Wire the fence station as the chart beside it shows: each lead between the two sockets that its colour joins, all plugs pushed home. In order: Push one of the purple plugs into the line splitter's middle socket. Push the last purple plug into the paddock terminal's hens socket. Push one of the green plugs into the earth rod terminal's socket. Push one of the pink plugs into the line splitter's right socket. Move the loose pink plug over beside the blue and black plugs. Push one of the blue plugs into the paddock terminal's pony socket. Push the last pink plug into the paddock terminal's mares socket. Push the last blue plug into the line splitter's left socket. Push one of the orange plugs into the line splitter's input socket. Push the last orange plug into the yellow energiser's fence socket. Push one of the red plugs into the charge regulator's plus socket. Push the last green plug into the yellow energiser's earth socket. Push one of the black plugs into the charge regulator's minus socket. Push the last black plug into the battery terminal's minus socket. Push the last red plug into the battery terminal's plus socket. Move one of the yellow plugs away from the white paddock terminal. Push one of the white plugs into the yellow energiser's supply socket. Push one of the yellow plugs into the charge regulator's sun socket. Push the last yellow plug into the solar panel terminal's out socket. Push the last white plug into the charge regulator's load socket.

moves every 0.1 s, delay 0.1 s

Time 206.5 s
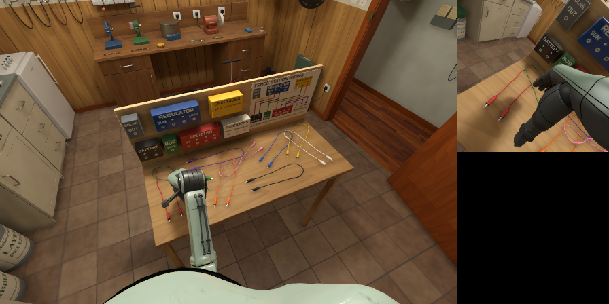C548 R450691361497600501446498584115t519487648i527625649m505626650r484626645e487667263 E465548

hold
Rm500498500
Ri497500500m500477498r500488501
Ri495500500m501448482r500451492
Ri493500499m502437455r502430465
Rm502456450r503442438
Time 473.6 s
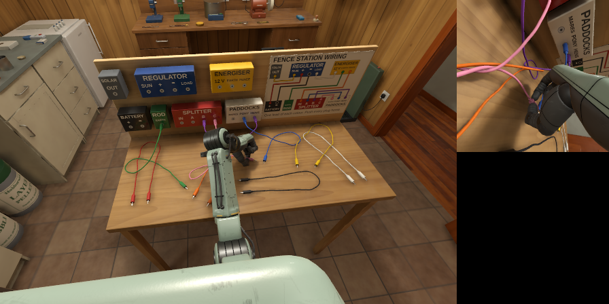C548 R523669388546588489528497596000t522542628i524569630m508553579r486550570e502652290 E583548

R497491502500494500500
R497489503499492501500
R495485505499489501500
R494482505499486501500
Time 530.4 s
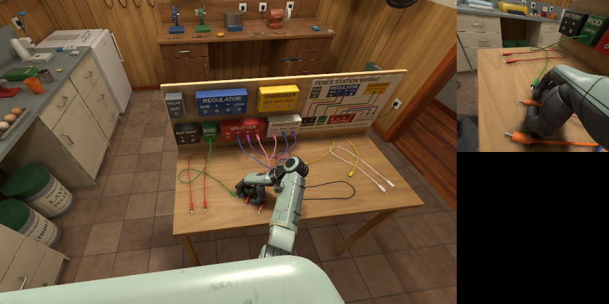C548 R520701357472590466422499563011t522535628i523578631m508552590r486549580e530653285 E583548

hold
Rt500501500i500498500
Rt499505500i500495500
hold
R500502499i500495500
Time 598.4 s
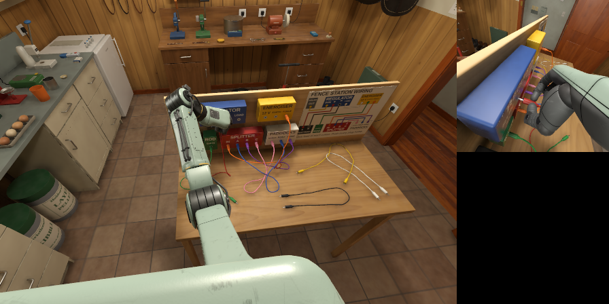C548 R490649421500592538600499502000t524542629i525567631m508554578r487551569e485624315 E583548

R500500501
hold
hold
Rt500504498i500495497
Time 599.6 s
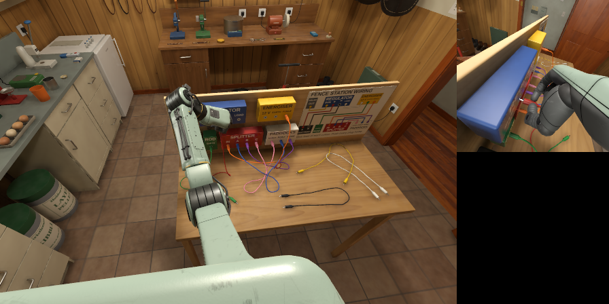C548 R490649422500592538600499502000t522542629i525566631m508554576r487551568e485623316 E583548

R500500503t502509496i502491495
Rt502511495i502490494
Rt502512495i501489493
hold
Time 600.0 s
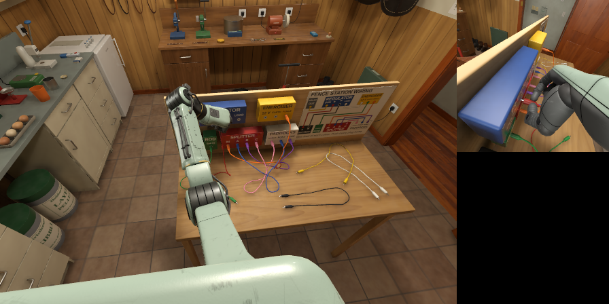C548 R490649423500592538600499502000t522542628i525566631m508554576r487551568e485622316 E583548

hold
hold
R500500502
Rt503512494i503488493
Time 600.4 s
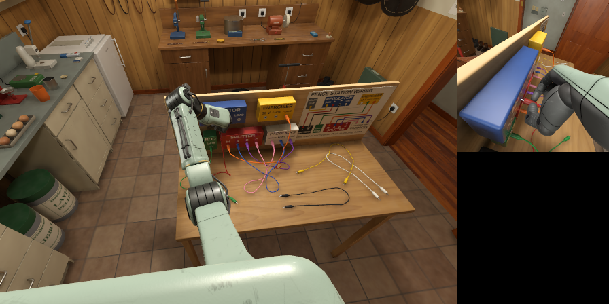C548 R489649423500592538600499503000t522542628i524566631m508554576r487551568e485622316 E583548

R499500503
R499500504
R499500505i500487492
R498501505
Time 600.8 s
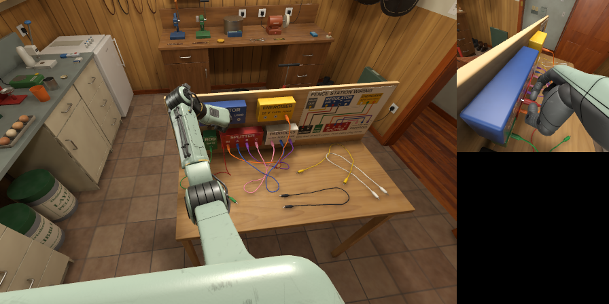C548 R489649424500592538600499502000t522542628i528566631m508554576r487551568e485621317 E583548

R498501505
R498501505
hold
hold
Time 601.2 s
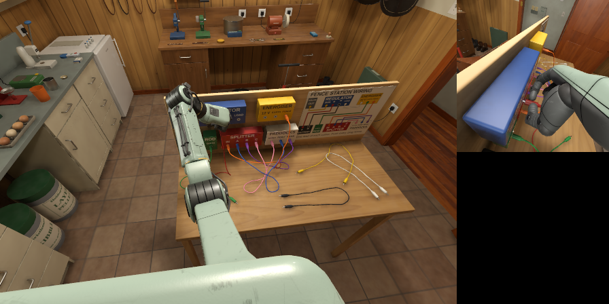C548 R489648425500592538600499502000t522542628i530566631m508554576r487551568e485620318 E583548

Rt505512494i498487491
hold
hold
Rt505513494i500488493
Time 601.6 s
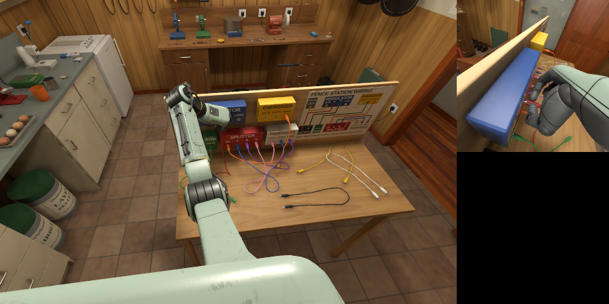C548 R489648425500592538600499502000t522542629i527566631m508554576r487551568e485620318 E583548

hold
hold
R500501501
Rt503509496i502492496
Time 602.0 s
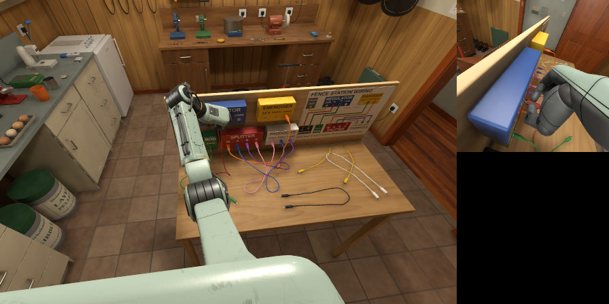C548 R489649425500592538600499503000t523541629i524566631m508554576r487551568e485620318 E583548

R500501501500500500500t501503499i501497499
Rt500499500i500501500
hold
Rt500498500i499501500
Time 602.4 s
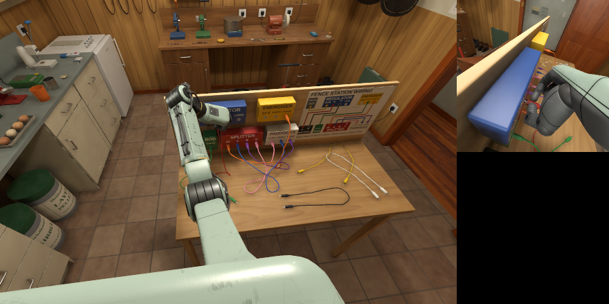C548 R489649425500592538600499503000t523541629i525567631m508554576r487551568e485620318 E583548

Ri499502500
Rt500496500i499504500
Rt500493500i499510499m500499505r500499504
Rt499496500i499507499m500498508r500499506
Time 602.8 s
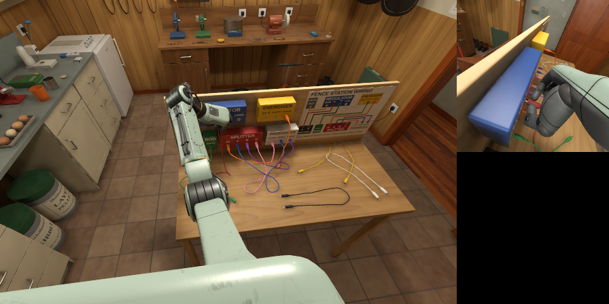C548 R489649425500592538600499503005t523538629i524571631m508554576r487551568e485620317 E583548

Rt499499500m500498509r500499506
Rt499502500m500500507r500499506
Rt500502500i500499500m500501505r500499505
R500500499t500502500m499501503r500499504
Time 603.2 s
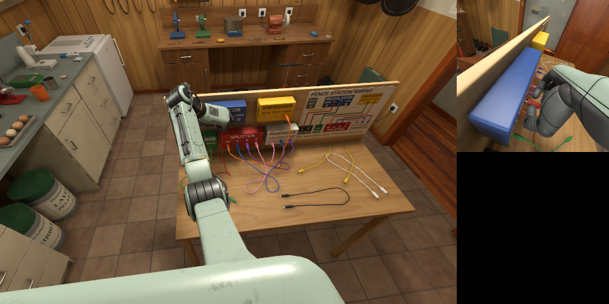C548 R489649425500592538600499503009t522535629i523576630m508552587r487549576e485619317 E583548

R500500497501499500500m499500502
R501501495502499500500
R502501494502499500500m500500501r500500501
R502502494502499500500
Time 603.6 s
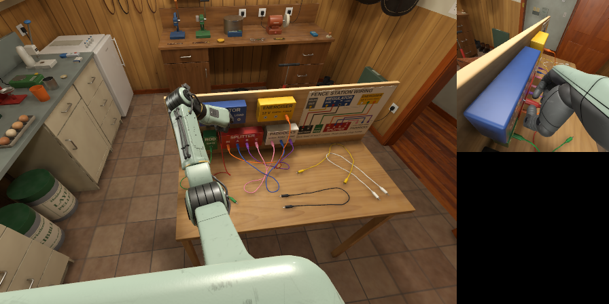C548 R489649424500592540600499504008t523537629i524576630m508552589r487549579e485622316 E583548

R501501495502499500500
R501502495501499500500
R501501495501499500500
R501501495502499500500
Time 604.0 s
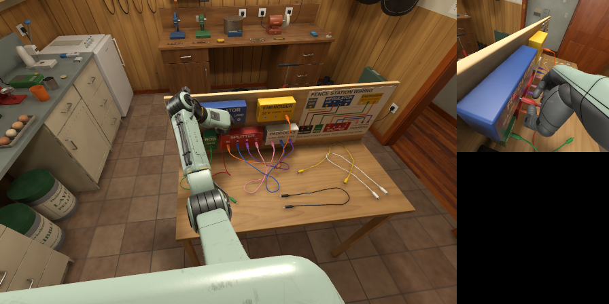C548 R490650421499591542600499505007t523537629i524576630m508552589r487549580e486626313 E583548

R501502494502498500500
R501501495
R501501497
hold
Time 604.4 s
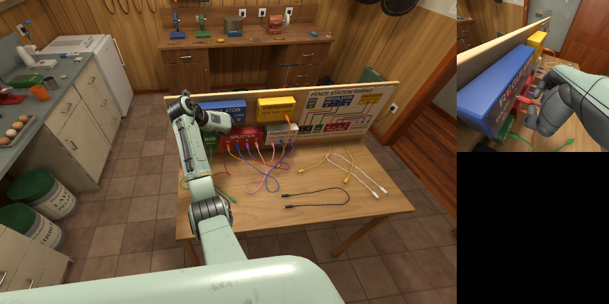C548 R490650420498590544600499507007t523537629i524576630m508552589r487549580e487630310 E583548

hold
R500499500t500499500
R499498500501500500500t500503500i501496500
R498498500t500504500i501495500
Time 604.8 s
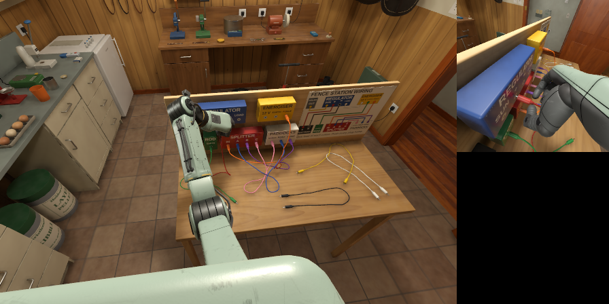C548 R490650419498590544600499507008t522537629i524576630m508552589r487549580e487631310 E583548

hold
Rt500503500i500495500
Ri500495500
Rt499502500i500495500
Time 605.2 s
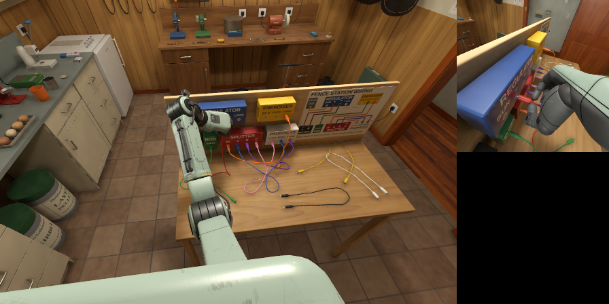C548 R489650420498590545600499507000t523541629i524569631m508552589r487549580e486631310 E583548

Rt500503500i501495500
Rt500504500i501495500
Rt500501499i500499499
Rt501505497i501495497m500500498r500500498
R500500501t501508496i501492496m500500496r500500496
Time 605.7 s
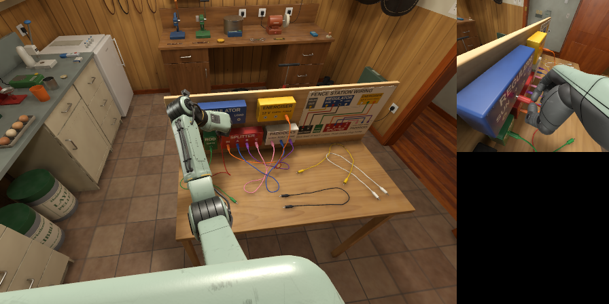C548 R489650420498589545600499507000t522543629i525566632m508552589r487549580e486631310 E583548

R500499502t501510495i502490495
R500498503t501511495i502490495m500500496r500500497
R499498504i502490494m500500496r500500497
R498499505m500500496r500500497
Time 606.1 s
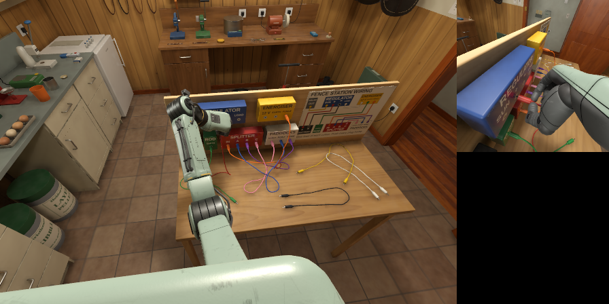C548 R489650420498590544600499507000t522544629i525565631m508552585r487549576e486630311 E583548

R498500505m500500496r500500497
R498500505m500500496r500501497
R498500506
R498500507m500501497r500501497
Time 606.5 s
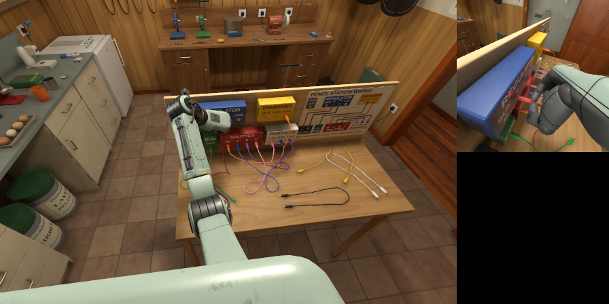C548 R489649421498590544600499507000t521544629i525565631m508552580r487549572e486630311 E583548

R497501508
R497501507
Rm500501499r500501498
hold
